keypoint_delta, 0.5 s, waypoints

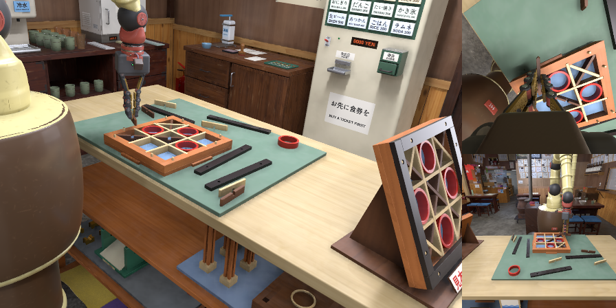R -272 408 1139, -3 100 1, 89 2 45, 7. Base. Camera 507, 4 42 91, 100 -8 0

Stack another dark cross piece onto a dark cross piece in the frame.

R606504454506499508497499490 B500500500
